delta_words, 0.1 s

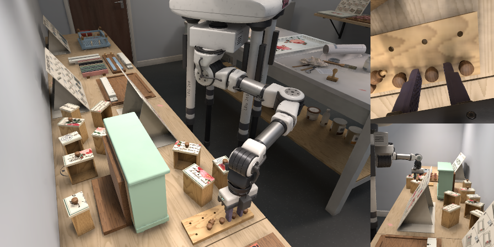R 156 688 514, -1 100 0, 90 1 44, 32. Base. Camera 718, 0 55 83, 100 0 0

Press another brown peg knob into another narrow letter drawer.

R close 32
